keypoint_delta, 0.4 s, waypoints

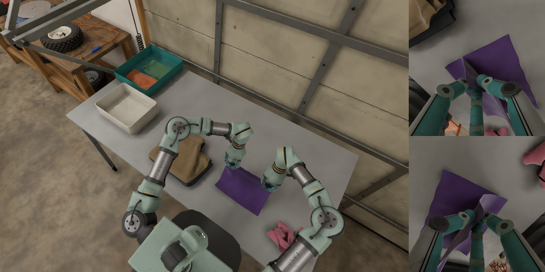R 294 1033 405, -12 98 -17, -58 -21 -79, 0, tips 0 -12 148, 4 2 149, -5 3 149. L 131 1032 524, -12 98 -17, 58 21 79, 0, tips 0 8 148, 1 -6 146, -8 -5 148. Base. Camera 1959, 0 83 56, 100 0 0

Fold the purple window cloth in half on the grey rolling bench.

R526548535486497481481489475t500512494i484491490m516491489 L526549536481494475486492483t500487493i491510493m514509491 B500500500
